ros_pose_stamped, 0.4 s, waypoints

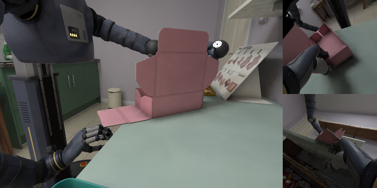R 277 -110 718, 77 60 -24, 19 15 97, 37, tips 15 21 125, 21 73 126, 4 73 125, -13 73 122, -27 75 109. L 563 105 838, 0 0 -100, 83 55 0, 3, tips 15 -29 124, 21 -48 124, 5 -47 126, -11 -47 120, -27 -48 109. Base. Camera 496 -507 1011, -22 94 -27, 97 24 1
right_pose: {position: {x: 0.2771, y: -0.1103, z: 0.7183}, orientation: {x: 0.345, y: 0.708, z: 0.553, w: 0.272}}
right_gripper: {position: 0.0367}
right_thumb: {thumb_x: 0.0154, thumb_y: 0.0210, thumb_z: 0.1249}
right_index: {index_x: 0.0211, index_y: 0.0727, index_z: 0.1255}
right_middle: {middle_x: 0.0041, middle_y: 0.0726, middle_z: 0.1250}
right_ring: {ring_x: -0.0126, ring_y: 0.0732, ring_z: 0.1217}
right_little: {little_x: -0.0272, little_y: 0.0752, little_z: 0.1089}
left_pose: {position: {x: 0.5634, y: 0.1046, z: 0.8381}, orientation: {x: -0.474, y: -0.881, z: -0.001, w: 0.000}}
left_gripper: {position: 0.0031}
left_thumb: {thumb_x: 0.0154, thumb_y: -0.0295, thumb_z: 0.1244}
left_index: {index_x: 0.0206, index_y: -0.0480, index_z: 0.1235}
left_middle: {middle_x: 0.0048, middle_y: -0.0470, middle_z: 0.1255}
left_ring: {ring_x: -0.0114, ring_y: -0.0473, ring_z: 0.1200}
left_little: {little_x: -0.0270, little_y: -0.0476, little_z: 0.1089}
base: {forward: 0.0000, left: 0.0000, turn_left: 0.000}

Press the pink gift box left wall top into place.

right_pose: {position: {x: 0.2770, y: -0.1102, z: 0.7184}, orientation: {x: 0.345, y: 0.708, z: 0.553, w: 0.272}}
right_gripper: {position: 0.0517}
right_thumb: {thumb_x: 0.0154, thumb_y: 0.0130, thumb_z: 0.1239}
right_index: {index_x: 0.0212, index_y: 0.0804, index_z: 0.1255}
right_middle: {middle_x: 0.0041, middle_y: 0.0806, middle_z: 0.1250}
right_ring: {ring_x: -0.0126, ring_y: 0.0812, ring_z: 0.1217}
right_little: {little_x: -0.0272, little_y: 0.0812, little_z: 0.1089}
left_pose: {position: {x: 0.5632, y: 0.1044, z: 0.8387}, orientation: {x: -0.473, y: -0.881, z: -0.001, w: 0.000}}
left_gripper: {position: 0.0000}
left_thumb: {thumb_x: 0.0149, thumb_y: -0.0334, thumb_z: 0.1233}
left_index: {index_x: 0.0205, index_y: -0.0460, index_z: 0.1225}
left_middle: {middle_x: 0.0050, middle_y: -0.0461, middle_z: 0.1250}
left_ring: {ring_x: -0.0113, ring_y: -0.0468, ring_z: 0.1198}
left_little: {little_x: -0.0265, little_y: -0.0478, little_z: 0.1084}
base: {forward: 0.0002, left: 0.0000, turn_left: 0.000}
